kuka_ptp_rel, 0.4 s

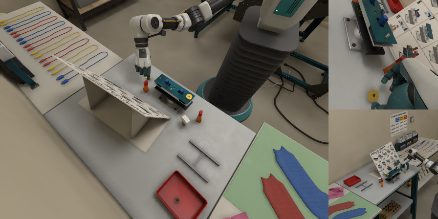R joints 51 42 62 59 -87 -47, 577 -509 42, 0 0 -100, 85 52 0, 26, tips 15 18 124, 15 75 125, 7 44 74, -10 41 66, -21 39 59. Torso joints 249. Base. Camera 1043 -207 630, -46 -20 -87, -43 90 2

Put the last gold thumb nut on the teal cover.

PTP_REL {A1 -2.39, A2 0.02, A3 0.04, A4 0.68, A5 2.23, A6 -0.32}
GRIP(19.3)
SET_thumb({thumb_x -0.1, thumb_y 3.4, thumb_z 0.0})
SET_index({index_x 0.0, index_y -2.1, index_z 0.0})
SET_middle({middle_x -1.0, middle_y 0.0, middle_z -0.1})
SET_ring({ring_x 0.0, ring_y -1.0, ring_z 0.0})
